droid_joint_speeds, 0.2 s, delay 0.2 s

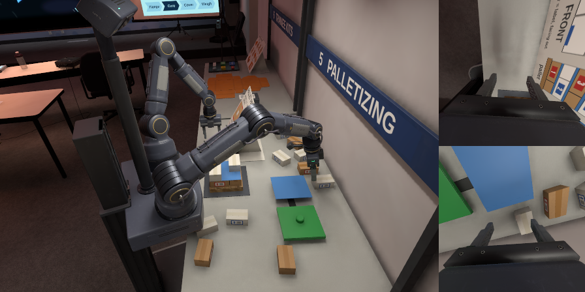R joints -9 65 -6 55 -22 55 48, 671 -149 120, 16 -5 -99, 51 86 4, 82. L joints 22 22 4 122 -38 35 -96, 356 314 131, 0 0 -100, 94 -33 0, 66. Torso joints 582. Base. Camera 21 -894 919, 24 79 -57, 94 -34 -7

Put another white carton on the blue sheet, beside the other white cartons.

[0.02, 0.32, 0.05, -0.43, -0.05, 0.08, -0.33, 0.26, 0.00, 0.00, 0.00, 0.00, 0.00, 0.00, 0.00, 0.40, 0.000, 0.000, 0.000, 0.00]
